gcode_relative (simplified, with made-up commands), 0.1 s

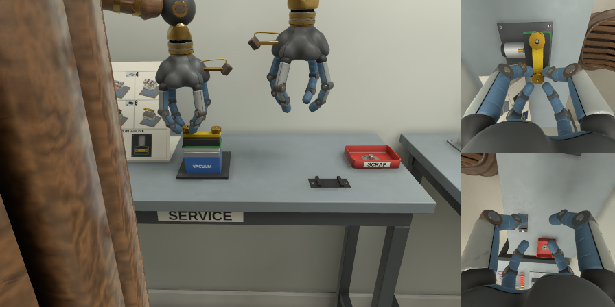R 607 -457 201, 0 0 -100, 68 -73 0, 70, tips 0 -45 179, 44 0 179, 0 45 179, -45 0 179. L 647 -176 141, 0 0 -100, -81 -59 0, 33, tips 0 26 179, 27 0 179, 0 -27 179, -27 0 179. Base. Camera -231 -221 465, 90 -7 -43, -9 -100 -2

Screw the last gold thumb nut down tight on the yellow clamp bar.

T1 G91 G1 X0.0 Y0.0 Z0.0 A0.0 B0.0 C0.0 S69.5
T2 G91 G1 X-0.4 Y0.0 Z-0.4 A-0.2 B-0.1 C10.4 S24.5
T2 M100 (thumb) 0.0 -2.5 0.1
T2 M100 (index) -2.9 0.0 0.2
T2 M100 (middle) 0.0 2.5 0.2
T2 M100 (ring) 2.9 0.0 0.2
